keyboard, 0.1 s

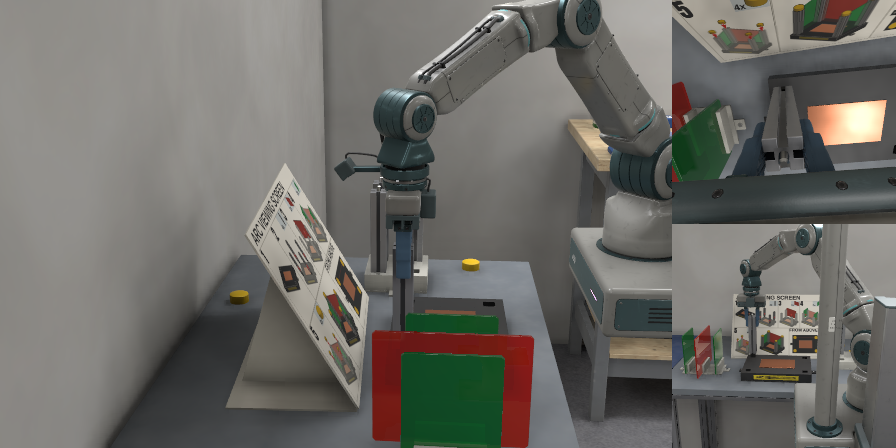R 93 435 1192, 0 100 0, 13 0 99, 30. Base. Camera 619, 0 30 96, 100 2 0

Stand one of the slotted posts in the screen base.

> f3 x10
